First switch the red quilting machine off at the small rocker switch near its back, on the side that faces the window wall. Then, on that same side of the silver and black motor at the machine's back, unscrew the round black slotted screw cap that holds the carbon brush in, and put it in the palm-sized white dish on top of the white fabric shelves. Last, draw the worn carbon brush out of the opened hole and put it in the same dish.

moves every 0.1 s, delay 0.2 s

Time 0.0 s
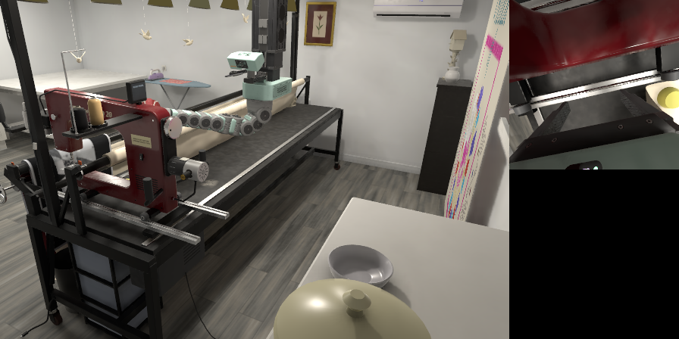C523 R352710711500600500411500546110e401631735

hold
R500498500
R500493500e500493500
R500486500e500485500
R499479499e500481500
R500476500e500481500
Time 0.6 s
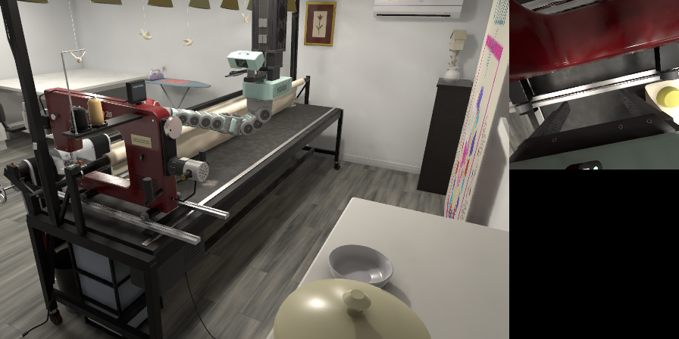C523 R352708711500600500411500546110e401630735

R500473500e500480500
R500476500e500479500
R500477500e500479500
R500477500e500478500
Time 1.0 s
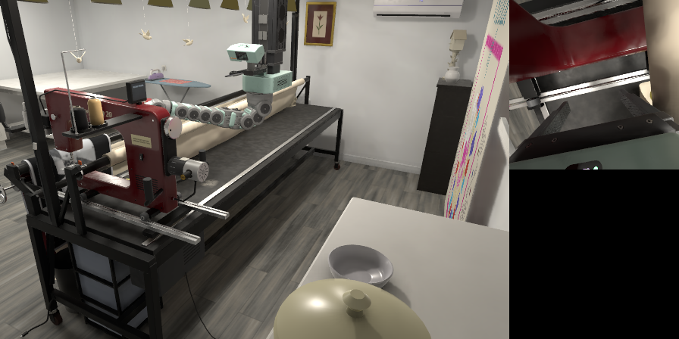C523 R352697711500600500411500546110e401622735

R500477500e500477500
R501478500e500478500
R500479500e500479500
R500478500e500478500
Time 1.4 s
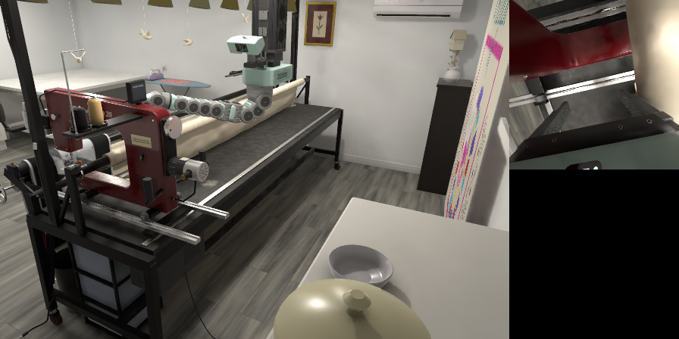C523 R352687711500600500411500546110e401612735

R500478500e500477500
R500481500e500475500
R500486500e500476500
R500491500e499486501
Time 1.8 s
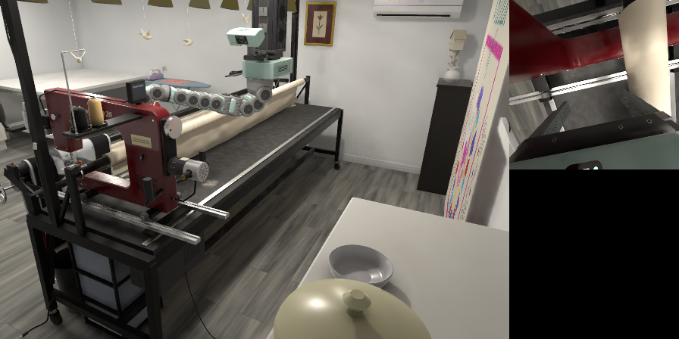C523 R352677711500600500411500546110e401600735

Re500495500
hold
hold
hold
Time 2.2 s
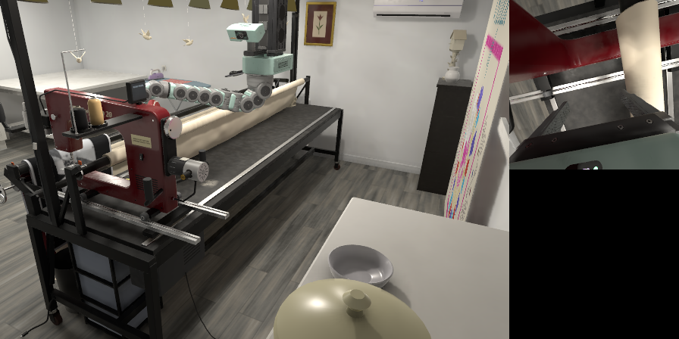C523 R352675711500600500411500546110e401596735

hold
B499502500
B494506500
R500500500 B488513500
B482520500
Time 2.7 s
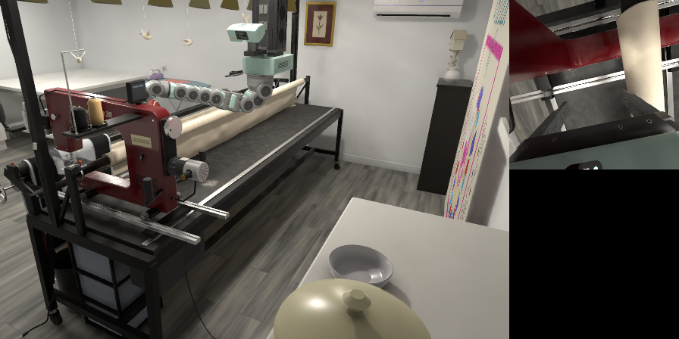C523 R354674711500600500411500546110e403596735

B477527500
B472533500
B467538500
B463542500
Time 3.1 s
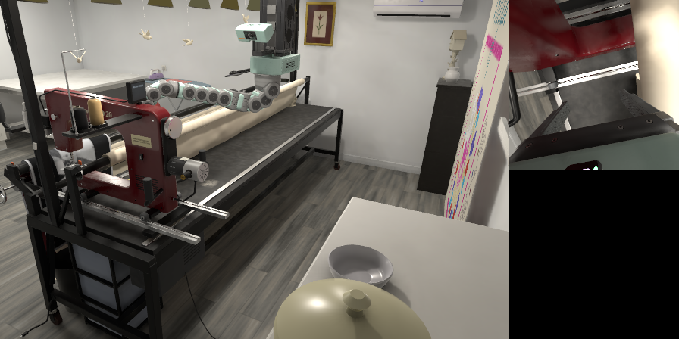C523 R366675714500600500411500546110e412596737

B460546500
B458548500
B457550499
B457550499
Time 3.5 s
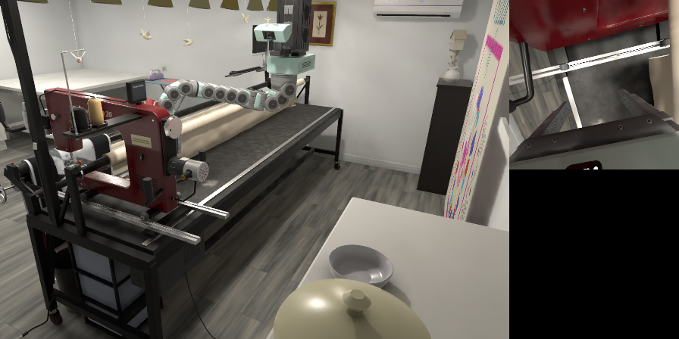C523 R391675720500600500411500546110e436596743

B457550500
B457549500
B459546500
B462543500
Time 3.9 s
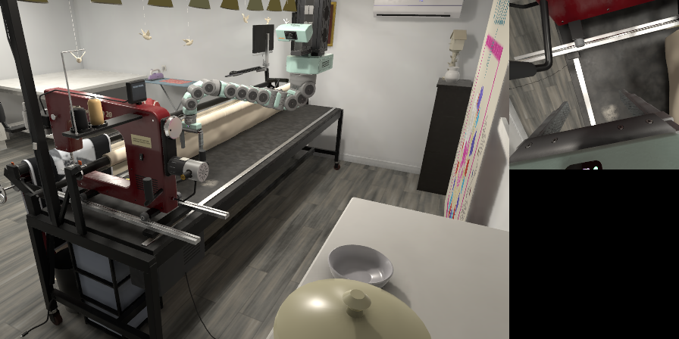C523 R420675728500600500411500546110e465596750

B466539500
B470535500
B475529500
B480523500
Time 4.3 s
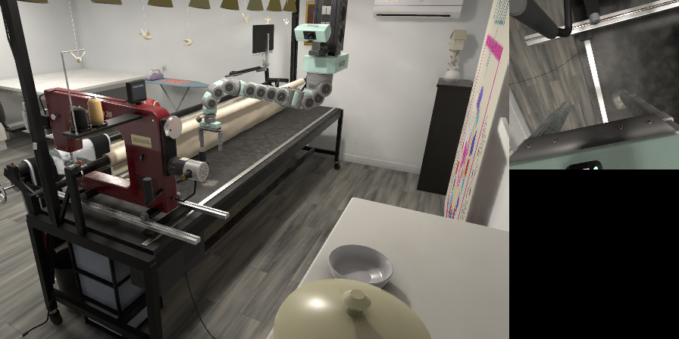C523 R444675734500600500411500546110e491596757

B486516500
B492509500
B499504502
B507503510
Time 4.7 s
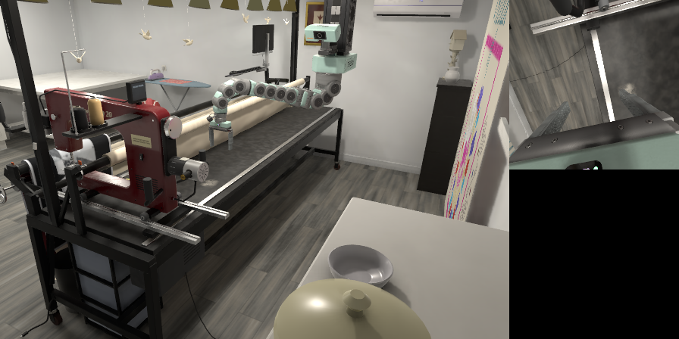C523 R456675737500600500411500546110e505596760

B516507525
B525513540
B532517553
B537520562
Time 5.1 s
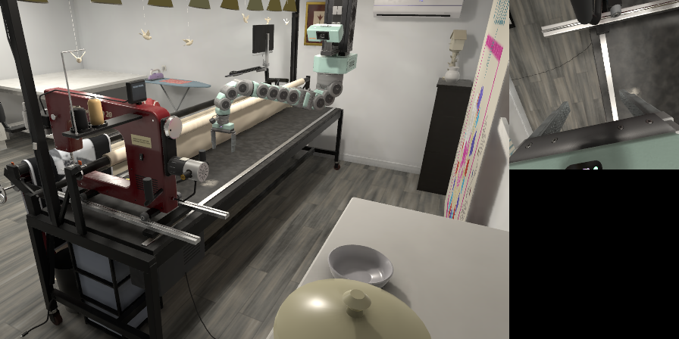C523 R461675723500600500409500541110e508596753

B540522567
B541523568
B540522566
B536520560
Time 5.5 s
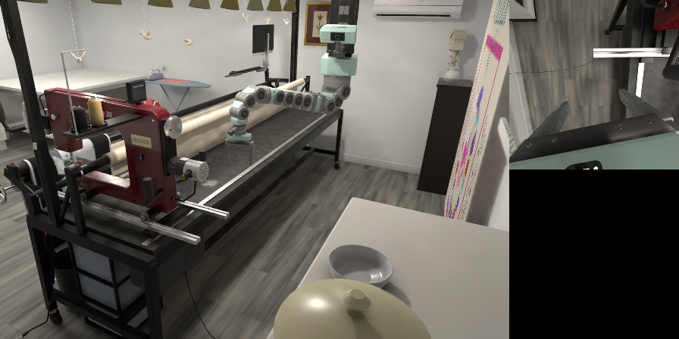C523 R488674674500600500403500523110e526596714

B530516551
B523512538
B514507523
hold
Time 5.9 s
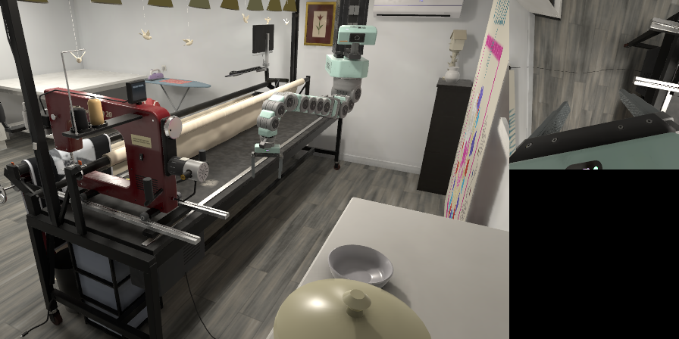C523 R520675635500600500400500505110e552596679

B502500500
B506499497
B511499495
B515498494
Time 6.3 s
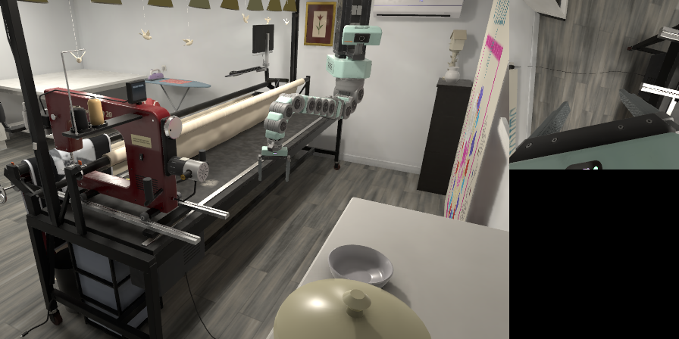C523 R524675629500600500400500503110e558596671

B520498492
B524497490
B527497489
B531497488
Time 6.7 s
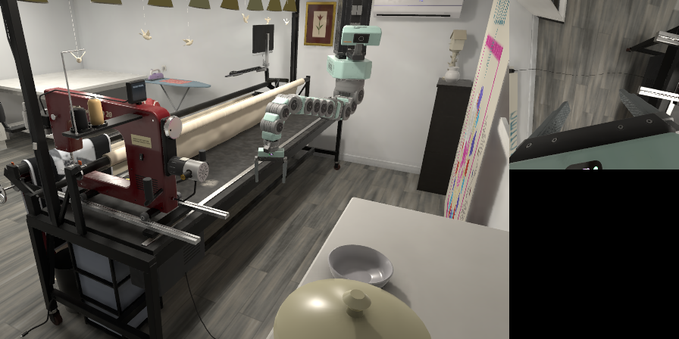C523 R520675624500600500400500505110e555596667

B535496486
B538495484
B542495482
B545495481
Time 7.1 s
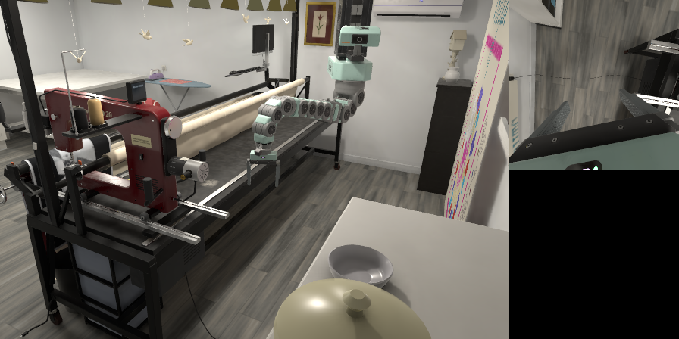C523 R511675614500600500400500509110e549596656

B548494480
B551493478
B554493477
B557493476
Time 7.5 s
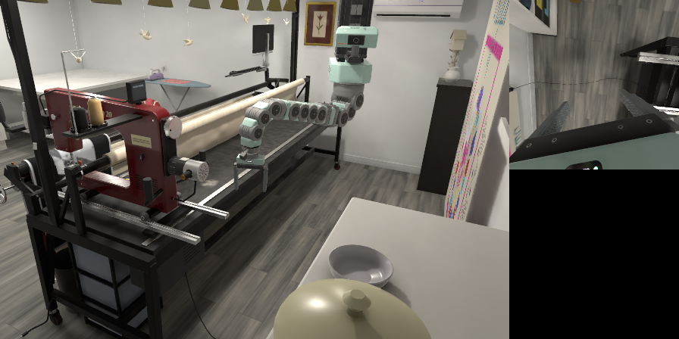C523 R497675602500600500401500515110e537596642

B560492475
B562492474
B564492473
B566491473
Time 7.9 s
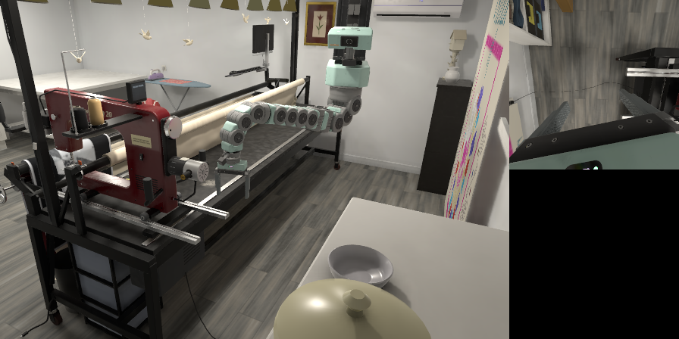C523 R478675587500600500403500523110e522596624

B567491472
B569491471
B570491470
B571491470
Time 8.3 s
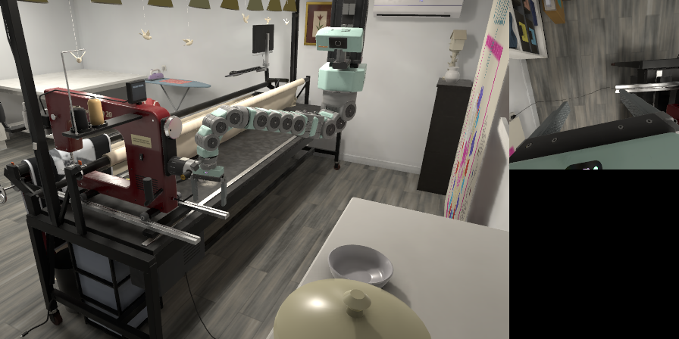C523 R455675572500600500405500531110e503596605

B572490470
B572490470
B572490470
B572490470
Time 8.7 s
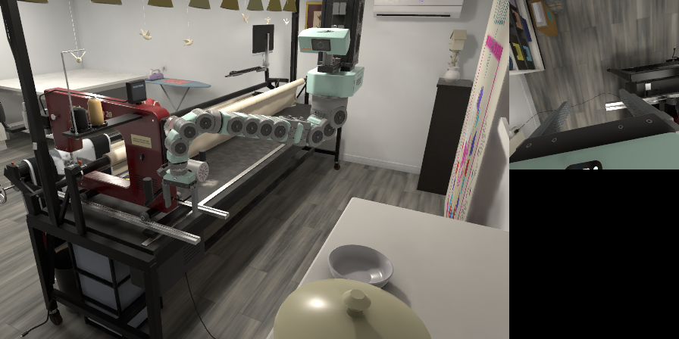C523 R429675557500600500408500540110e480596586

B573490469
B572491469
B571491470
B570491471
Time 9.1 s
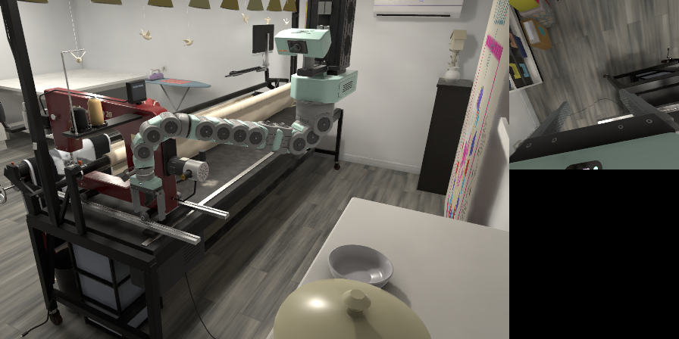C523 R402675546500600500413500549110e455596570

B569491471
B568491472
B566491472
B564491473
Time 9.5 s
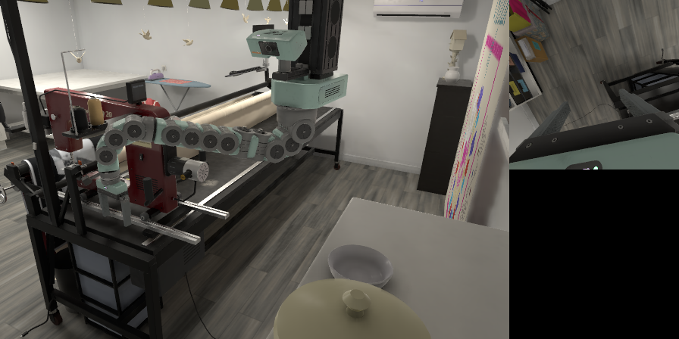C523 R375675537500600500417500556110e430596556

B562492474
B560493475
B557493476
B554493477
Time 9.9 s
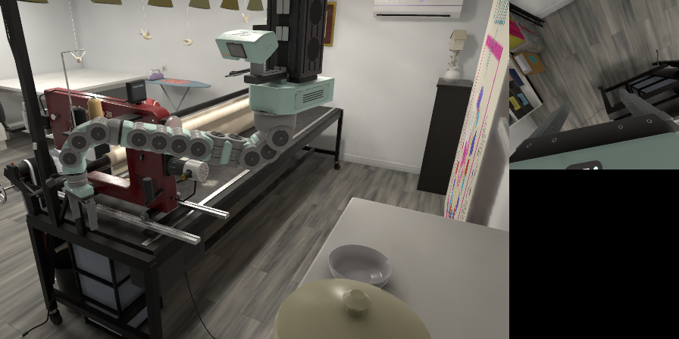C523 R349675531500600500422500563110e405596545

B552493478
B549494480
B545495481
B542495482
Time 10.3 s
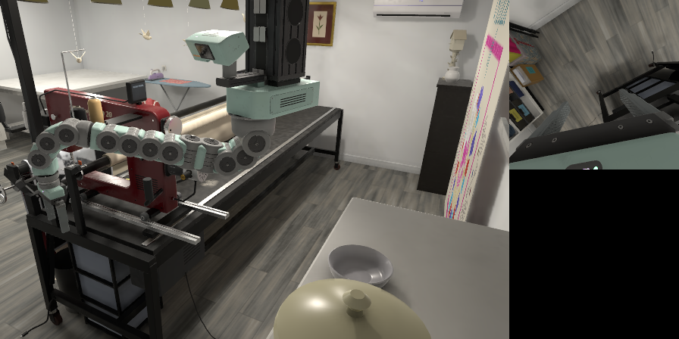C523 R327675528500600500427500568110e384596538

B539495484
B535496486
B531496487
B527497488
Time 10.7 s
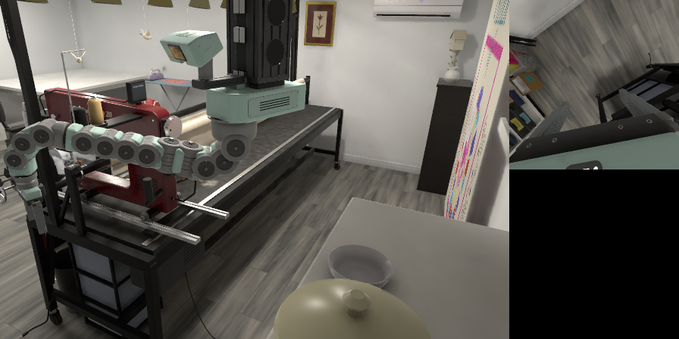C523 R311674526500600500431500572110e367596533

B523497490
B520498492
B516498494
B511499495
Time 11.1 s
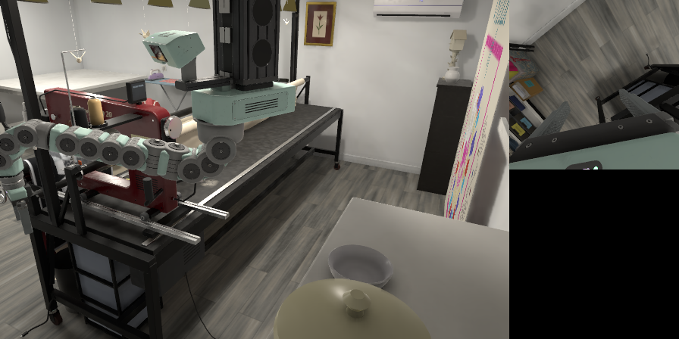C523 R300675526500600500433500575110e355596531

B507499497
hold
hold
hold
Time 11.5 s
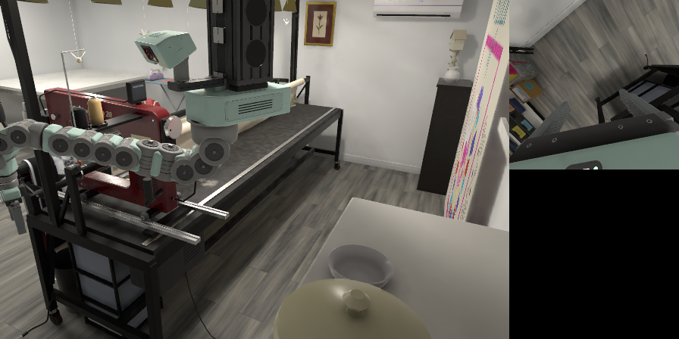C523 R296675526500600500434500575110e350596530

hold
R493502508501503503495
R484504518503508506485
R475505530505513510500
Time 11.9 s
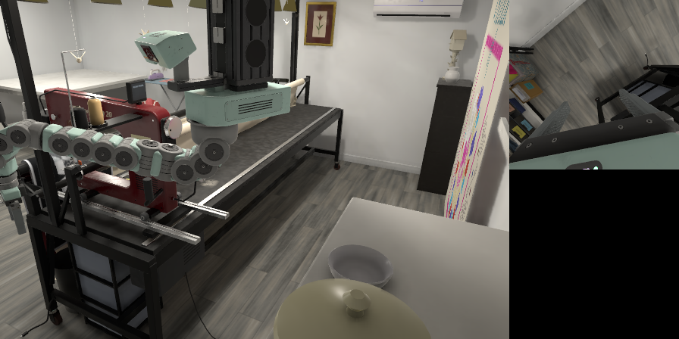C523 R295675526499600500435500576110e350596530

R468507538508517514473
R469503546513520517500e504486493
R475501548518520518464e508490479
R488497546524519517500e510499468
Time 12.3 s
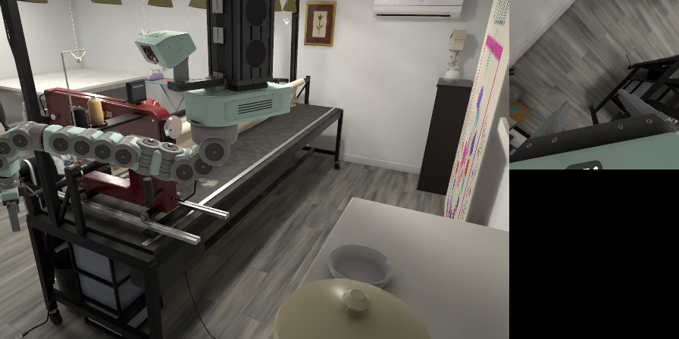C523 R284677540485598511454483587101e350596532

R500493547528518514469e511511464
R511486545530517512500e512524461
R520481546531518510473e515543458
R527479542529518510500e516554462
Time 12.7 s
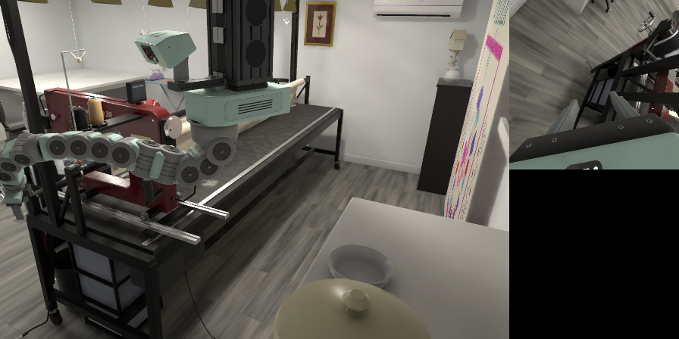C523 R281675563472580554489442581061e355600518

R531480539526518512500e517557471
R532480534523517515486
R536480532520517518500e523556487
R540480531517517521483
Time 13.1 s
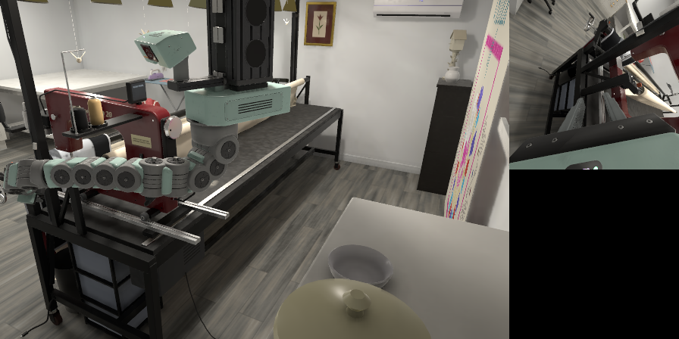C523 R292668578478555581515420559039e360615508

R543481530515516525500
R545481529513515527487
R536484523509512523500
R523488516506508516500
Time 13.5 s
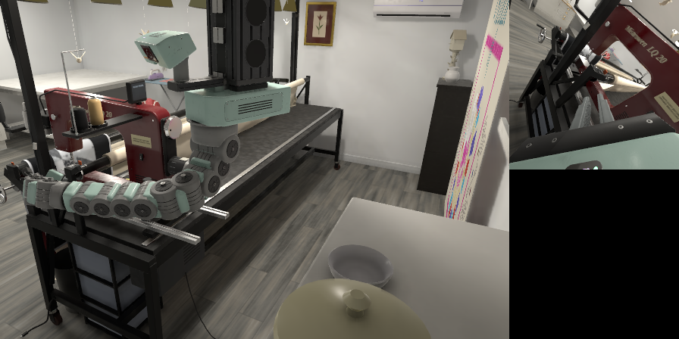C523 R309660592485531594553422534013e371636507

R517491512504507512500e509521519
R518494512503506510500e508527529
R516495512503505509500e509526532
R517496512502505509500e507519530
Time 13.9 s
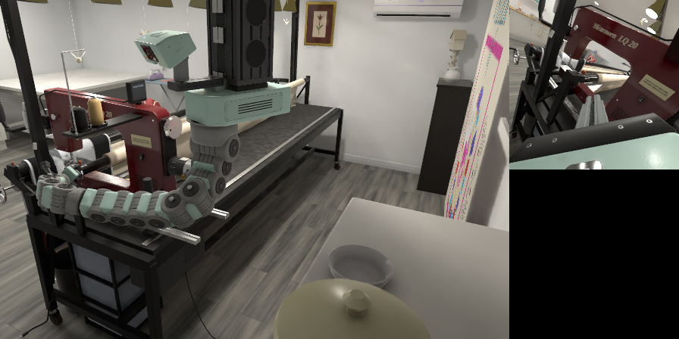C523 R319655598491522597573435522005e379646514

R513497510502505507500e503515522
R507499506e500513514
R501500502500501501500e496511509
Re495509506
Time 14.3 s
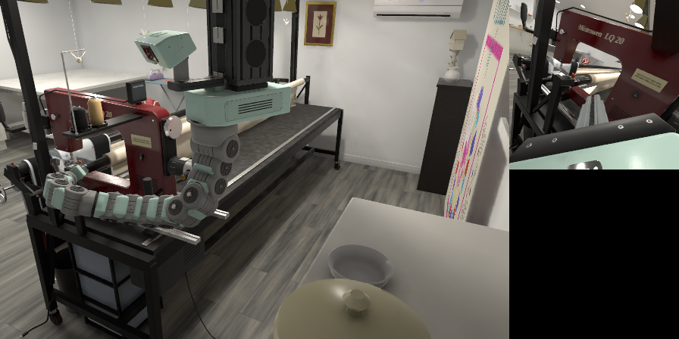C523 R325654602494518598581444516005e382655526

Re495510504
hold
Re497510501
hold
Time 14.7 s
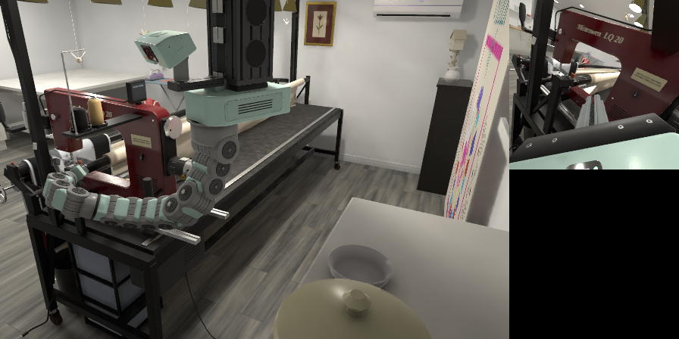C523 R325654603494519598581444516005e380660529

Re495516498
hold
Re493519497
Re490524494
R502498502
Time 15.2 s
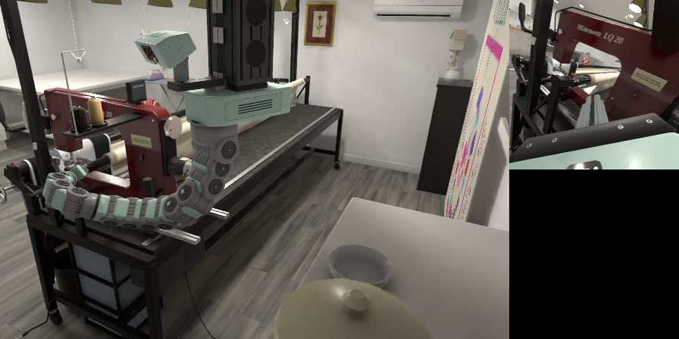C523 R325654603494518598581444515005e380660529

Re496508495
hold
Re498505493
hold
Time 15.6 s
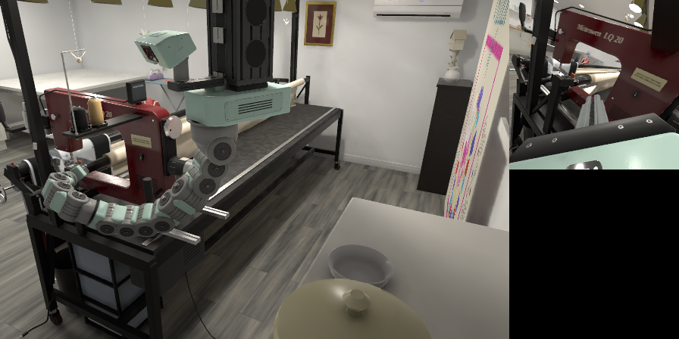C523 R325654603494519598581444516005e377667527

Re498502493
hold
Re499500492
hold
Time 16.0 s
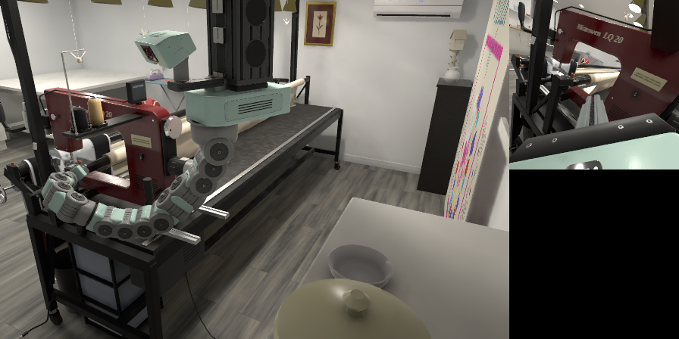C523 R325654603495519598581444515005e376668524

Re501499493
hold
Re501497493
hold
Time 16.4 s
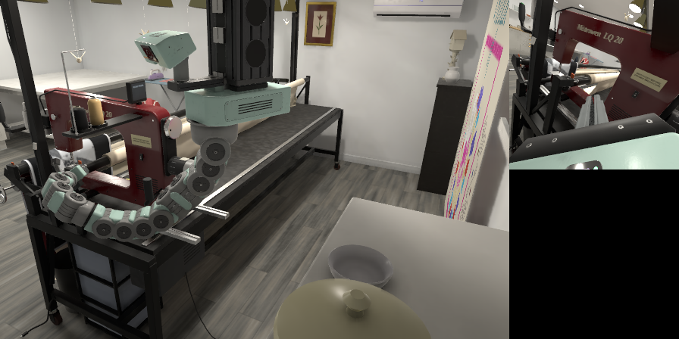C523 R325654603494519598581444515005e376668521

Re503495494
hold
Re503494496
Re503493496
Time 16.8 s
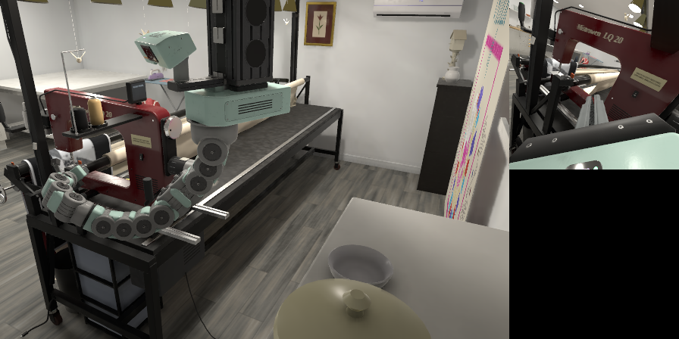C523 R325654603494518598581444515005e376666519

Re505492497
R512496510501504507495
R531489529502510520500
R546485540504514528500e507507518
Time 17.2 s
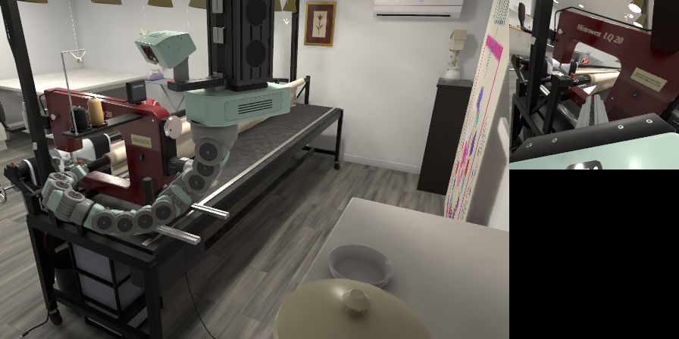C523 R325654603495518598582445515005e377664518

R552483542504516529500
R551486536504517525500
R546488529503517520500e497499522
R536492521501515514500e494494519
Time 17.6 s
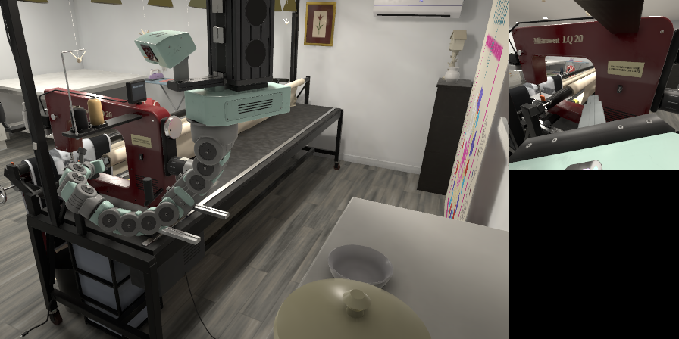C523 R345647620509515598598481494000e380666525

R526494514500512509500e493493515
R516497507500508505500
hold
R501500501
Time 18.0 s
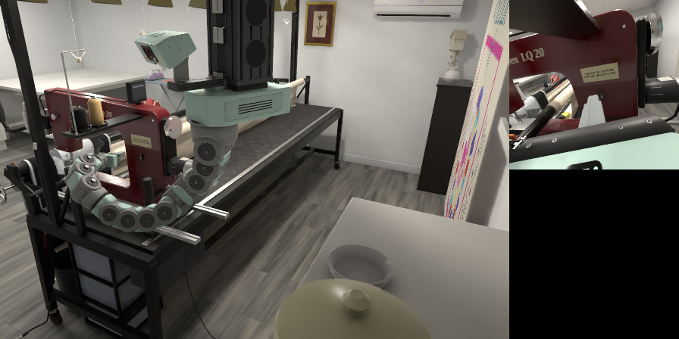C523 R359644628525517595597499475000e378664533

hold
hold
hold
R502506507
R506512515
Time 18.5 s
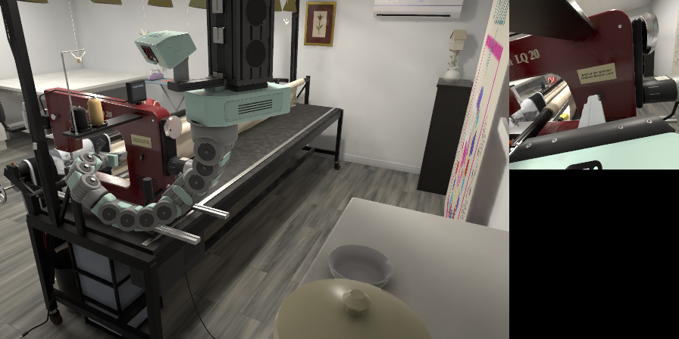C523 R360644629526517595596500473000e377664534

R510517522
R511521526
R513522528
R512521526
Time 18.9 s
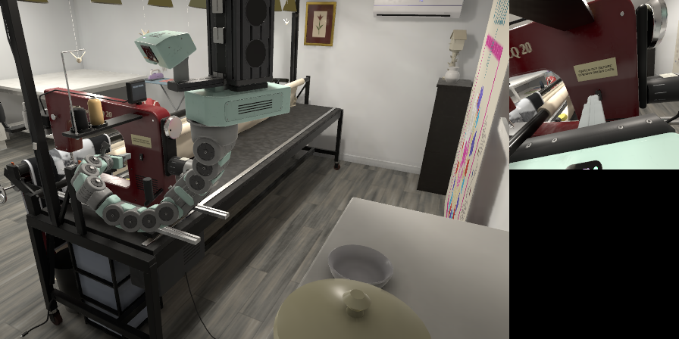C523 R362650636526517595596500474000e379667538

R509519523
R507516519
R506512514
R504510510
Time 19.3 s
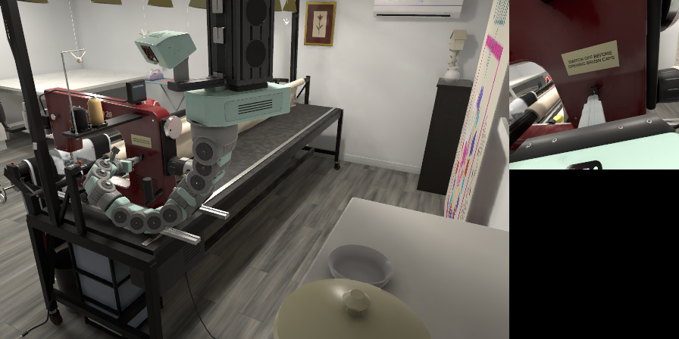C523 R367658647526517595596500473000e384674546

R503508508e502501503
R502506507e502500502
R502503504e502501502
R501500502
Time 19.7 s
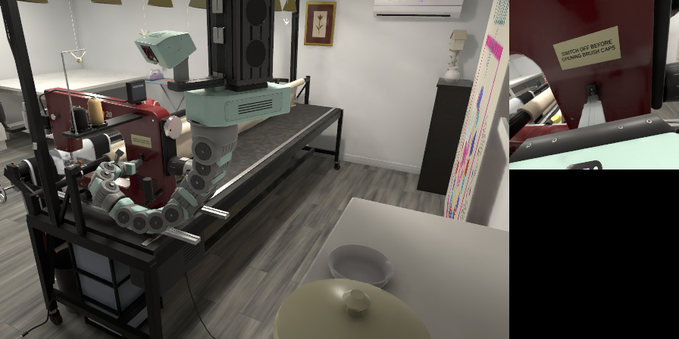C523 R368663651526517595596500473000e386676549

hold
hold
R496494490
R492487476
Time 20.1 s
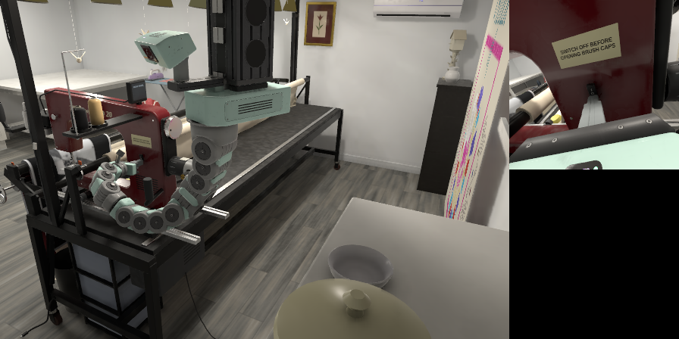C523 R369663652526517595596500473000e386677550

R490481463501500501500
R494478456503501503510
R506477452505503508507
R518477451507505513509e507500462
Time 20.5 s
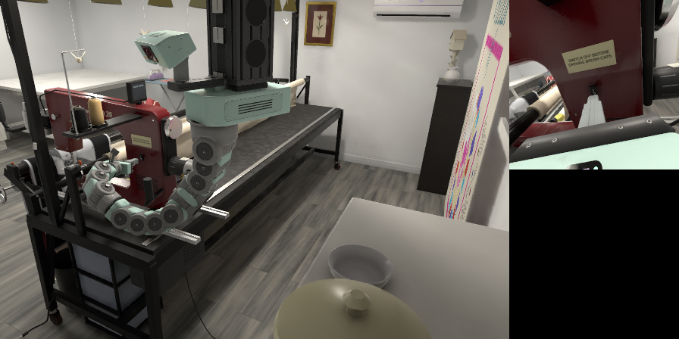C523 R366657640526516595597502474000e384674543

R531480453510506518500e515505463
R540484457512507521517e521511468
R547491460513508523500
R552497464513508524518
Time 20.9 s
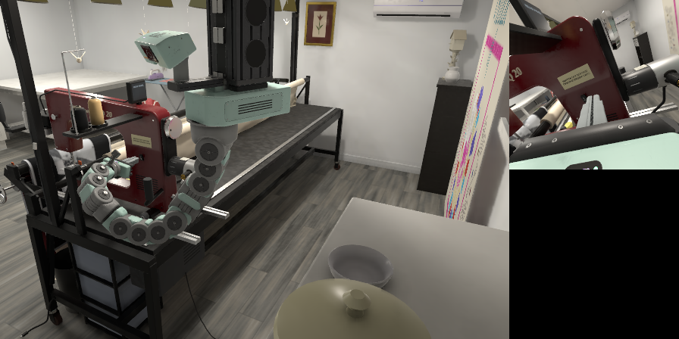C523 R375648620527512595592526470006e388674527

R554504468514508525500e537524483
R554511472515509525514e540524482
R553518478515509525500e541525487
R549524485515509525507e540524491
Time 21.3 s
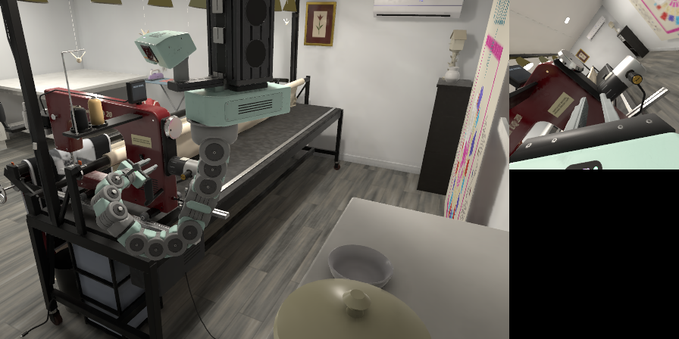C523 R398648606533505594573562471033e403683517

R539529495513508523500e533519496
R527531504511507520500e523514500
R517526508508505515500e514509500
R510518507505503510500e506503498
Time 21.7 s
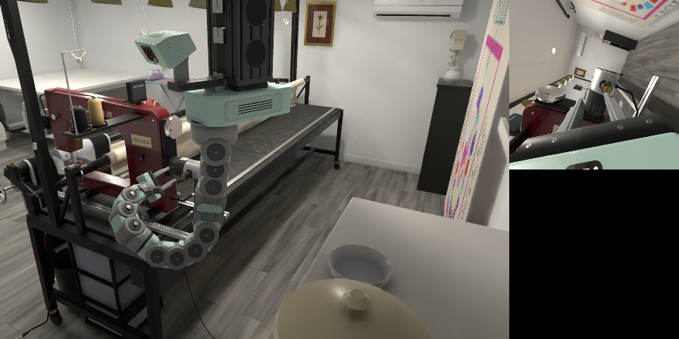C523 R416658602542500591543588480044e420692513

R504510503502502505500e502500498
R501503501500501502500
hold
hold
